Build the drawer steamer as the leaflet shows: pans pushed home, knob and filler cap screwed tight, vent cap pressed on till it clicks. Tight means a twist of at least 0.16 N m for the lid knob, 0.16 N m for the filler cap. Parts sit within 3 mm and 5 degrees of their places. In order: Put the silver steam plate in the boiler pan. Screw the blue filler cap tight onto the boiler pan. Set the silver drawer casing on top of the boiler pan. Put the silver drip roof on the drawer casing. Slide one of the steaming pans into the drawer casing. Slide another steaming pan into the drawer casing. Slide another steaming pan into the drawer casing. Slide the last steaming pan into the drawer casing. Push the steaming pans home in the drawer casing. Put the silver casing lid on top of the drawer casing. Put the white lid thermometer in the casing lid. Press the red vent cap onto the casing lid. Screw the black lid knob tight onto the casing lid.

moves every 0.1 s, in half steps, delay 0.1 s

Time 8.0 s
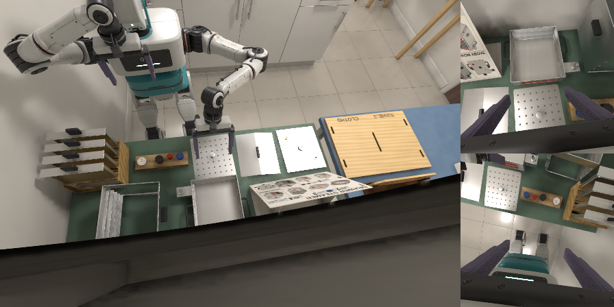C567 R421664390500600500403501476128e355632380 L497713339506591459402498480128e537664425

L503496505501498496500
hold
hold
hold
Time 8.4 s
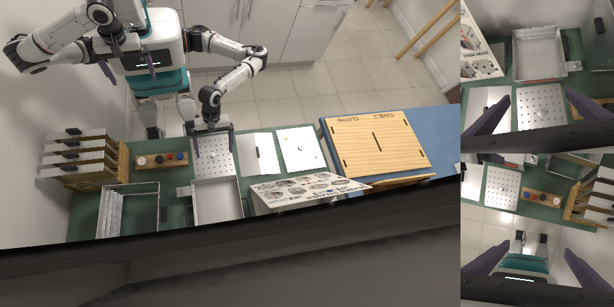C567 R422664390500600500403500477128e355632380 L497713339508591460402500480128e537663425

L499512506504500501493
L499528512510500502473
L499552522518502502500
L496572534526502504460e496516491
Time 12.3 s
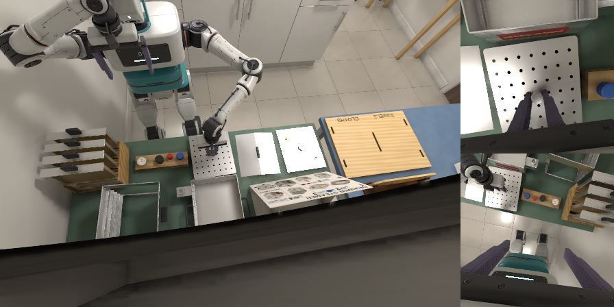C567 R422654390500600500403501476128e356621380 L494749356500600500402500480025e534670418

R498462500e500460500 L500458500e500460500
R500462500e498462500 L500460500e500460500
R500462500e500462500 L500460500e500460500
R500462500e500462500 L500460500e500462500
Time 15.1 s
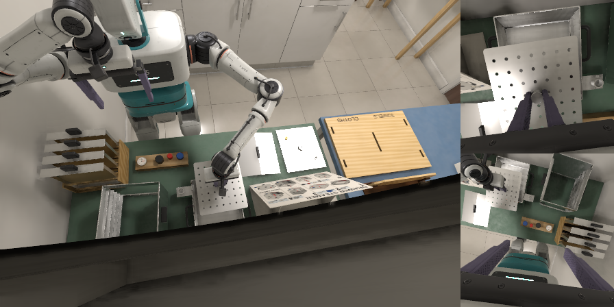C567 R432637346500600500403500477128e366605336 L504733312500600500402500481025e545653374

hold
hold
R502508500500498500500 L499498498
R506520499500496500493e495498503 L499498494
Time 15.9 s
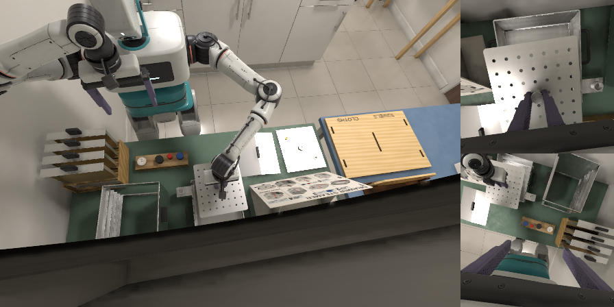C567 R435650347500600500405500469114e364605335 L504733308500600500402500481025e542654371

R517588504500484498500 L497504468
R521590507500484498493 L497500472498502500500
R523592508500484500500e520536476 L497500472
R525592506500484500492 L501504471
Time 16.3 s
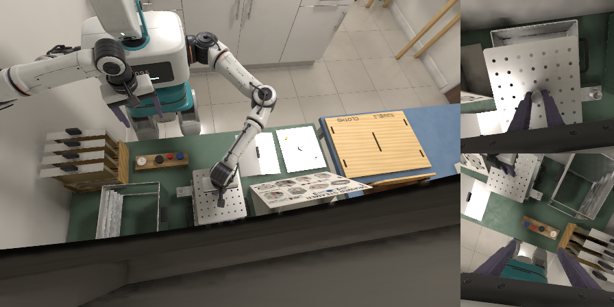C567 R439668348500600500409500459099e367613330 L503734302500600500402500483025e538655366

R523592508500484500500 L499506471500502500500
R519592507500484498492e521538481 L497506472
R519590505500484498500 L497510477
R519588505500484500493 L498516483
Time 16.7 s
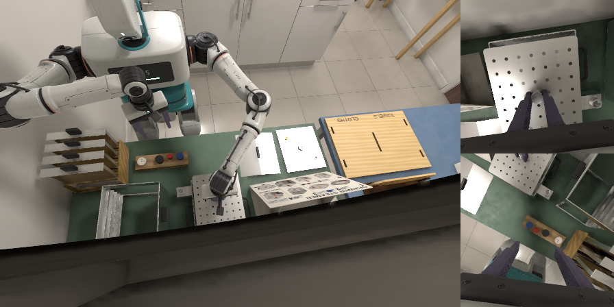C567 R444689349500600500415500448083e373622325 L503736296500600500401500483025e533657362

R519586505500484500500 L499518489
R517586504500484498492 L499516494
R519586505499484498500e527540490 L501510496
R522586503498484500493 L500504498
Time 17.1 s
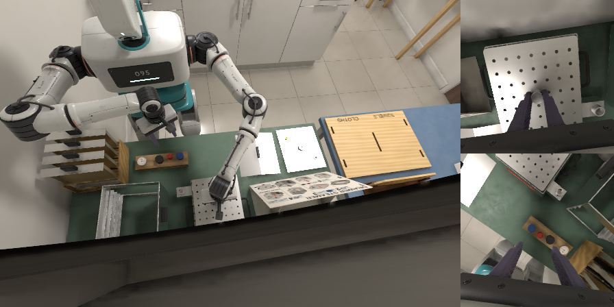C567 R449711350500600501423500436068e380632322 L502741293500600500401500483025e531659361

R524586504500484500500
R521586505500484498494
R519576507499486498500
R515564506498490500500
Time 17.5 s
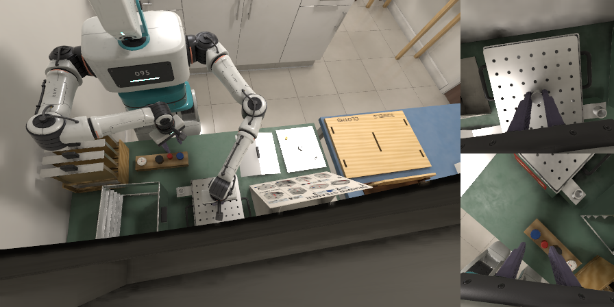C567 R453728351500600501430500428055e387643321 L502741293500600500401500483025e531659361

R510544502500494500500
R504524499500496498500
R502510499
R500502500500500500503
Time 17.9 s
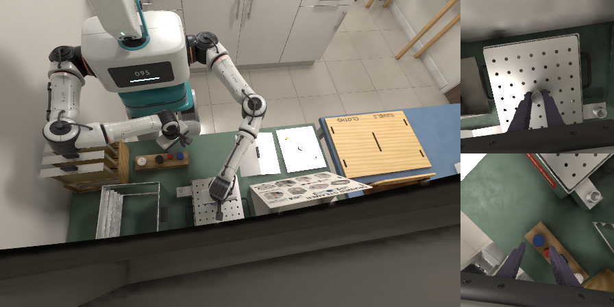C567 R455736351500600501434501425055e390647321 L502741293500600500401500483025e531659361

hold
R500500500
R500500500500500500496
hold
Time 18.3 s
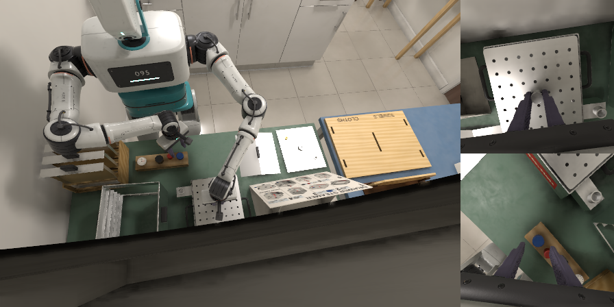C567 R455737351500600501434500425058e390647321 L502741293500600500401500483025e531659361

hold
R500500500500500500506
hold
L496498499500502500500
hold
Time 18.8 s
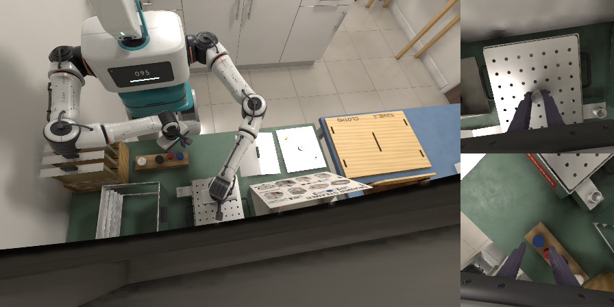C567 R455737351500600501434500425054e390647321 L502741293500600500401500484025e531659361

L496500499
L498504500
L500506500
L500506500
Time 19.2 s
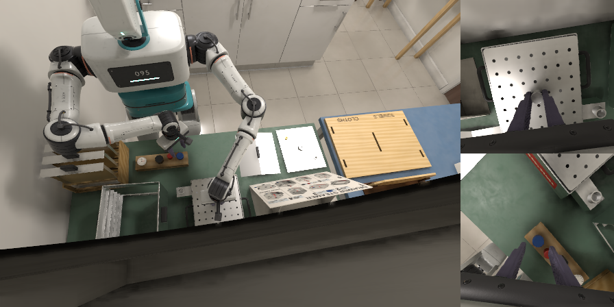C567 R455737351500600501434500425054e390647321 L502742293500600500401500484025e530660361

L500506500
L500508500
L500508502
L501508502
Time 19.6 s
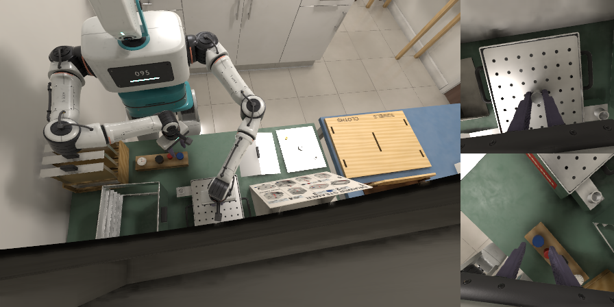C567 R455737351500600501434500425054e390647321 L502744293500600500401500484025e530661361

L501506502
L500504500
L498504500
L498506500
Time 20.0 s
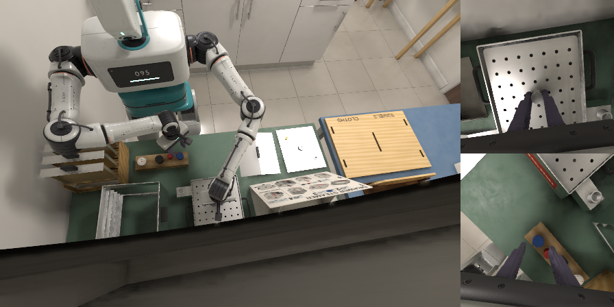C567 R455737351500600501434500425054e390647321 L502746293500600500401500484025e530662361

L500506498
L500506498
L498506500
L498508501
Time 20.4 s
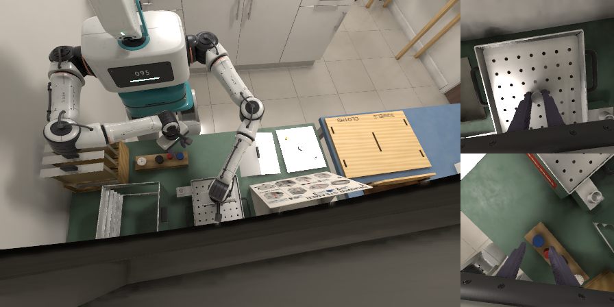C567 R455737351500600501434500425054e390647321 L502748293500600500401500484025e529663361

L498508501
L500506502
L500504500
L500506500
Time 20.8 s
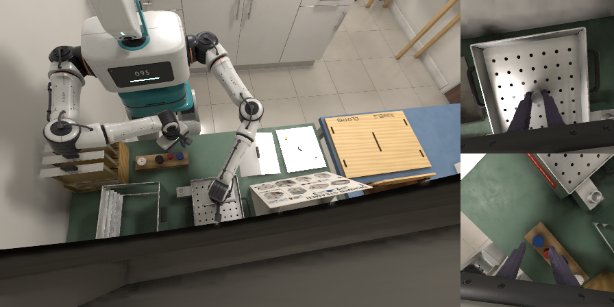C567 R455737351500600501434500425054e390647321 L502750293500600500401500484025e529664360

L500506500
L500506502
hold
L500498500
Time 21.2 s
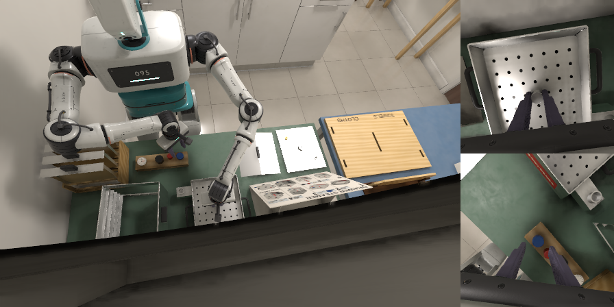C567 R455737351500600501434500425054e390647321 L502751293500600500401500484025e529665360

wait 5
R500502500 L500498502500500500517
R500504500 L500500502
R500508500
R500512500500500500503 L500498502
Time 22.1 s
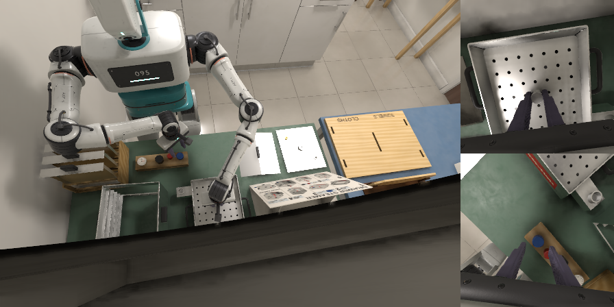C567 R455738351500600501434500425054e390647321 L502751293500600500401500484041e529665361

R500516498 L500490500
R500518498 L500478498
R500520500500500500497 L500458500
R500520500500500500494 L500440502
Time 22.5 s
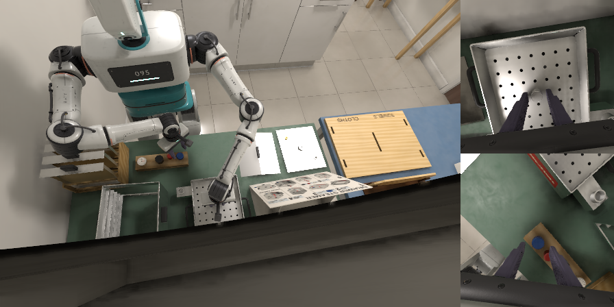C567 R455742351500600501434500425057e390650321 L502746293500600500401500484042e530662361

R500520500 L500434500498504501505
R498520500498500500493 L502436500496510501508
R499518498 L505450503494518501500
R500518498 L506468508491526502514
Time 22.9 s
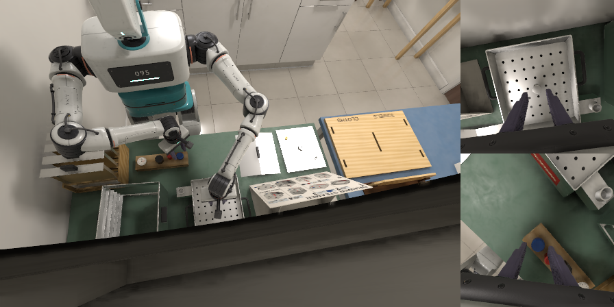C567 R455746351500600500434500425050e391652322 L502733293499600497401499490050e534657364

R500520500 L508478510489530503500e534486529
R500522502 L508478510488530505507
R500518500 L508478510488530505500
R500514500500500500503 L508480510489530503506
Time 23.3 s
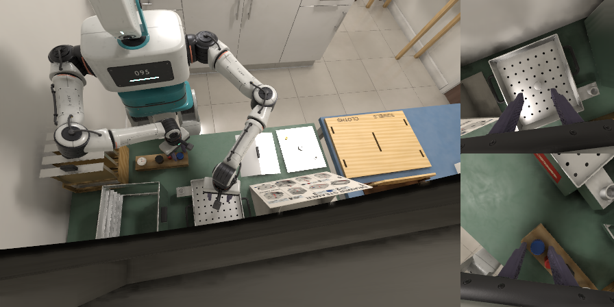C567 R455750351500600500434500425050e392655322 L504728296495599489401496513064e542654370

R500508498 L510478511489530503500
R500504498 L510476511487532503507
L509476513487532503500
R500500500500500500496 L507476512489530503506
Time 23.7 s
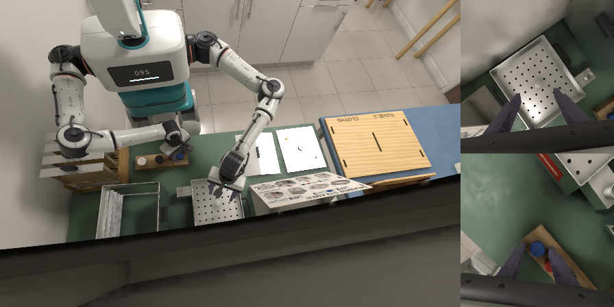C567 R455752351500600500434500425053e392655322 L506722298488597480408497540077e549654378

L507476512489530503500
L510478511489530503505
R500500500500500500506 L508482510491526504500
L504486507491522504500
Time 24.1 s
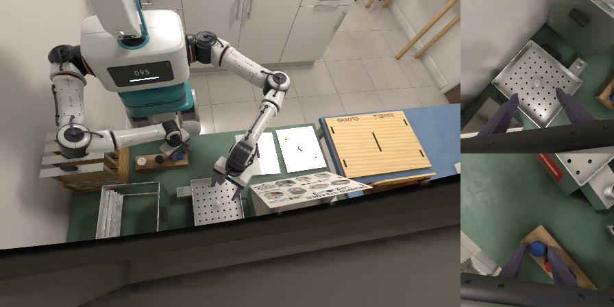C567 R455752351500600500434500425049e392655322 L508717300481595475418499557088e553654385

L502490507493516502500
L501494504498508501500
L500496502500504500500
L500500500500502500505
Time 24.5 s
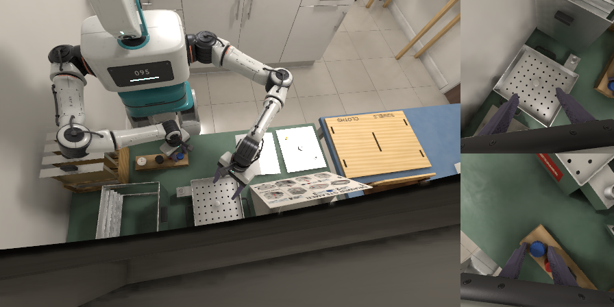C567 R455752351500600500434500425049e392655322 L508716302477594474425500566088e554654387

hold
hold
L500500500500498500496
hold
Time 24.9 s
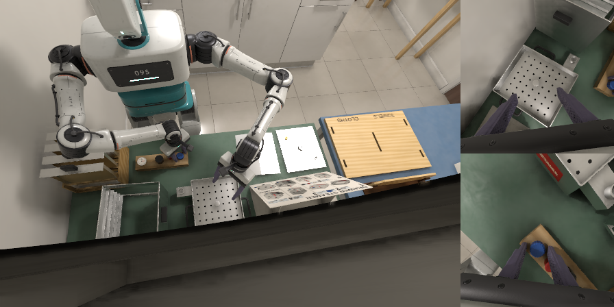C567 R455752351500600500434500425049e392655322 L508716302477594474425500566093e554654387

hold
R500498500500500500489 L500500500500500500507
R500496500500500500460
R500496500500500500460
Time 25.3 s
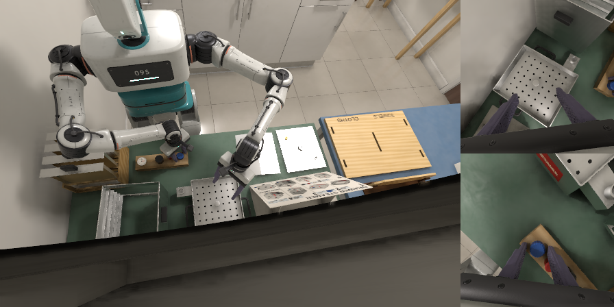C567 R455751351500600500434500425049e392655322 L508716302477594474424500566089e554654388

R500498500500500500460
hold
R500500500500500500465
hold
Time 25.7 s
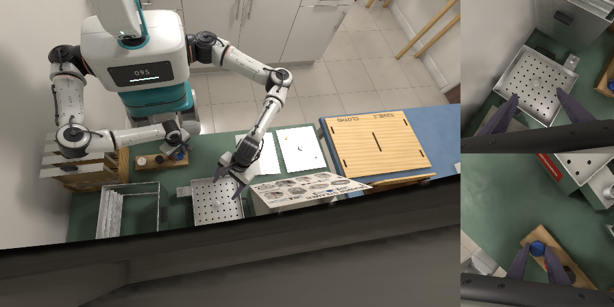C567 R455751351500600500434500425035e392655322 L508716302477594474424500566090e554654388

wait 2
R500492502
R498482501
R498466500
R500452498
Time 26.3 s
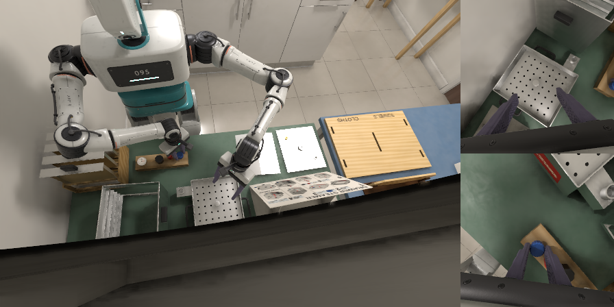C567 R455745351500600500434500425035e391653321 L508716302477594474424500566090e554654388

R503446486500496500500
R505450472500492500500
R507464454500488500500
R509478438500484500500
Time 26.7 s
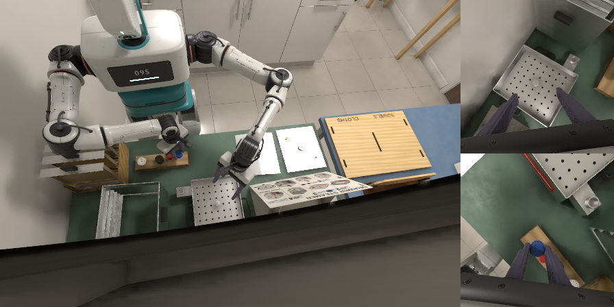C567 R456736343500600500440500420035e388647321 L508716302477594474424500566090e554654388

R511486429500480500500
R512488425500478500500
R508490424500478500500
R506494425498480500500
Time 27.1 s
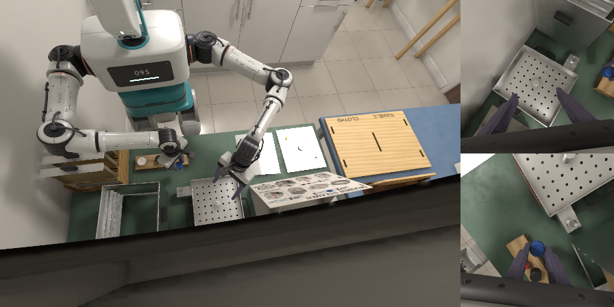C567 R458733328500600501452501412035e385647320 L508716302477594474424500566090e554654388

R507494423498480500500
R508492426498478500500
R510492434498480500500
R510494445498484500500
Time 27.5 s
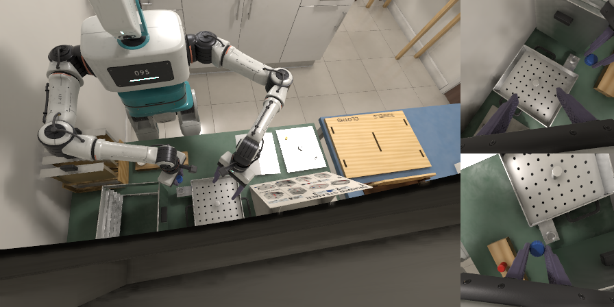C567 R460732312500600501466501406035e386649320 L508716302477594474424500566090e554654388

R506496460498490500500
R504496474498494500500
R501498486
hold
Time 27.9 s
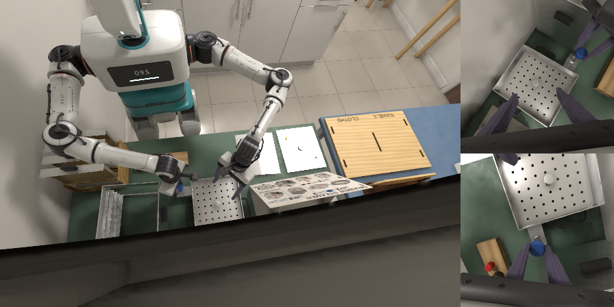C567 R460731306500600500472500404035e388650321 L508716302477594474424500566090e554654388

R500500500500500500500
hold
R500500500
R502504499500504500500
R505510497502508500500
R505512497502508500500
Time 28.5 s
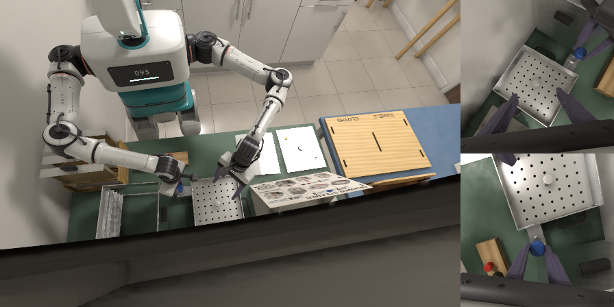C567 R461732305500600500470500405035e389651321 L508716302477594474424500566090e554654388

R503510497
R502510499
R502512500
R502512500
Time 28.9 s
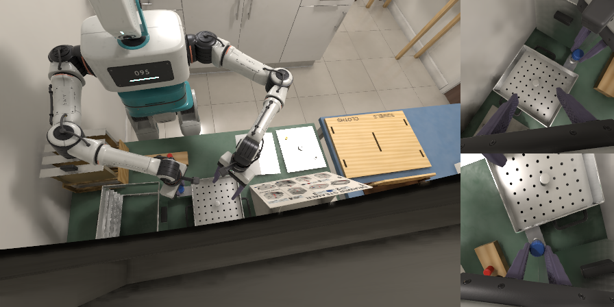C567 R461734305500600501467501405035e390652321 L508716302477594474424500566090e554654388

R502510499
R500510498
R500512500
R501512502
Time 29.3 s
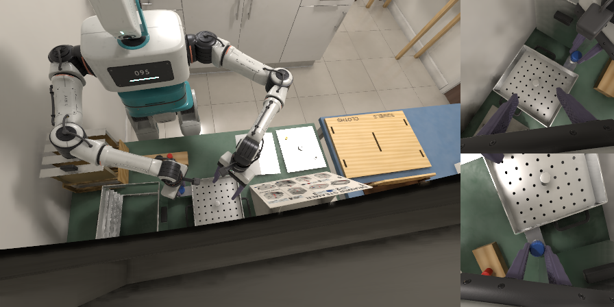C567 R462737305500600501467501405035e390653321 L508716302477594474424500566090e554654388

R501512502
R500510500
R498508500
R498508500
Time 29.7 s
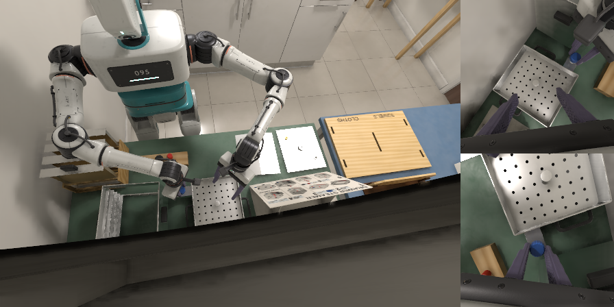C567 R462739305500600501467501405035e391655321 L508716302477594474424500566090e554654388

R500506500
R500506500
R500506500
R500506498
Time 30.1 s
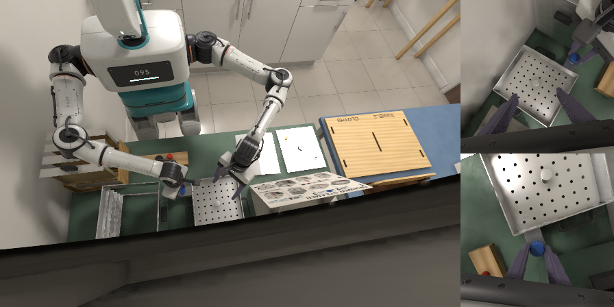C567 R462741305500600501467501405035e391655321 L508716302477594474424500566090e554654388

R500500500
hold
hold
hold
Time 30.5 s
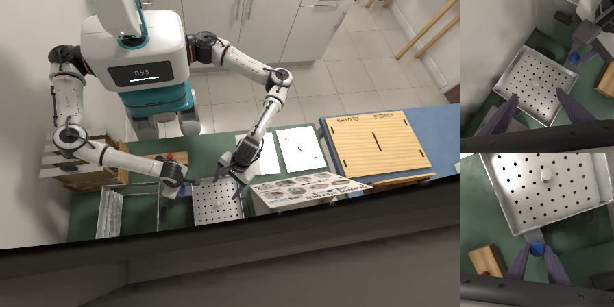C567 R462741305500600501467501405035e391655321 L508716302477594474424500566090e554654388

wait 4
R498498500
R496498501
hold
R500502500
R500504500
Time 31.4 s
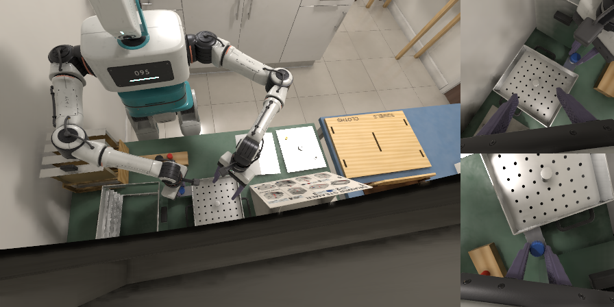C567 R461740305500600501467501405035e390655321 L508716302477594474424500566090e554654388

R500504502
R500504502
R500506500
R500506500
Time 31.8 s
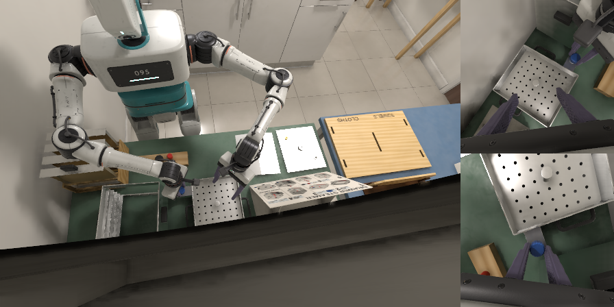C567 R461742305500600501467501405035e390656321 L508716302477594474424500566090e554654388

R500506500
R500506500
R500500500
hold
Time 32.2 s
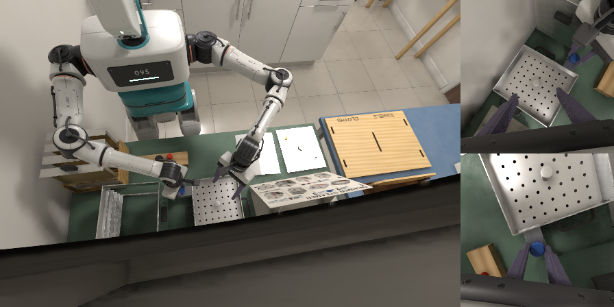C567 R461742305500600501467501406035e390656321 L508715302477594474424500566090e554654388

hold
hold
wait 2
R500500500500506500500
R500502500500518500500
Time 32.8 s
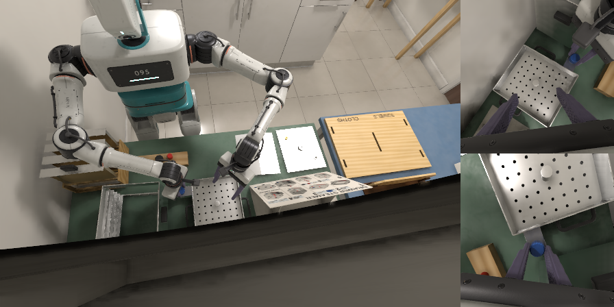C567 R461742305500600501466501406035e390656321 L508716302477594474424500566090e554654388

R500504500500532500500
R500504500500544500500
R500504500500554500500
R500504500500558500500
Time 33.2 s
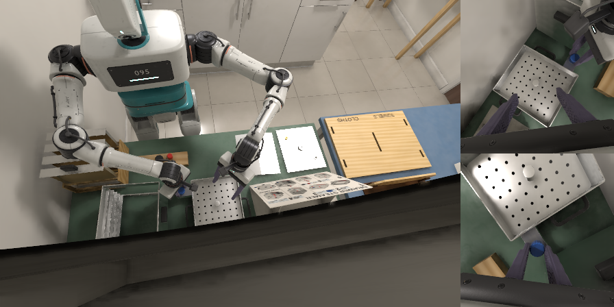C567 R461742305500600501433501425035e390656321 L508716302477594474424500566090e554654388

R500504500500558500500
R500504500500558500500
R500504500500560500500
R500504500500560500500
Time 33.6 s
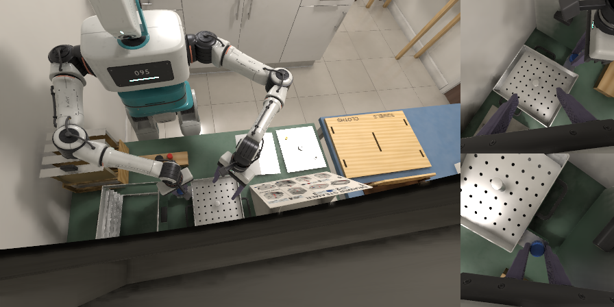C567 R461742305500600501410501457035e390656321 L508716302477594474424500566090e554654388

R500504500500558500500
R500502500500558500500
R500504500500560500500
R498504500500560500500
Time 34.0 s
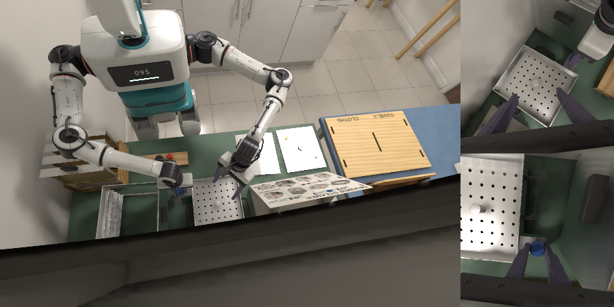C567 R461742305501600500400501501035e390656321 L508716302477594474424500566090e554654388

R498502500502558500500
R498504500502558500500
R498504500500560502500
R498504500500560502500
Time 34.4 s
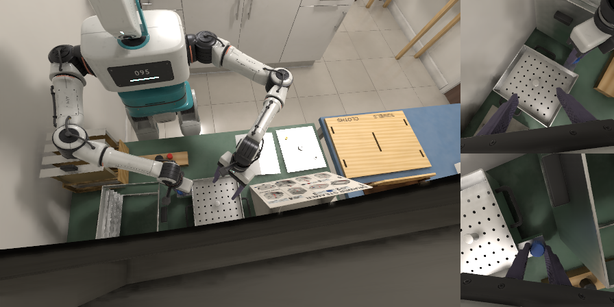C567 R461742305501600500410500544035e390655321 L508716302477594474424500566090e554654388

R498502500500558500500
R498504500502558500500
R498504500502558500500
R498504501500558502500
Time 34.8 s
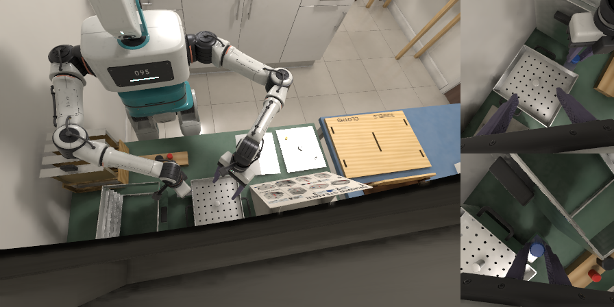C567 R461742305501600500443500582035e390655321 L508716302477594474424500566090e554654388

R498502501500560502500
R498504501502560500500
R498504501502558500500
R498502501502558500500
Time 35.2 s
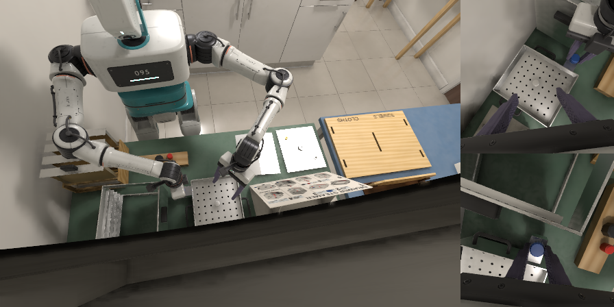C567 R461742305501600500480500598035e391655321 L508716302477594474424500566090e554654388

R498504501501558502500
R498504501501558502500
R498504501502558500500
R498502501502558500500
